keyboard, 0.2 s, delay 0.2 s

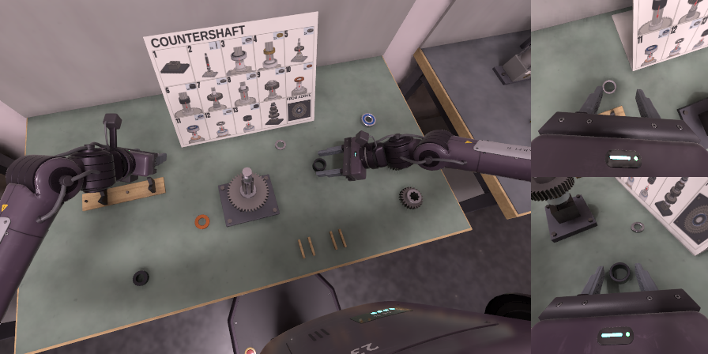R 198 701 307, -76 64 11, 15 0 99, 55. L -268 629 289, 9 84 54, 99 -1 -16, 60. Base. Camera 1577, 4 94 35, 100 -5 0

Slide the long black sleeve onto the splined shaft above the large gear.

R> f2 x1 L> a7 f7 w9 k1 q2
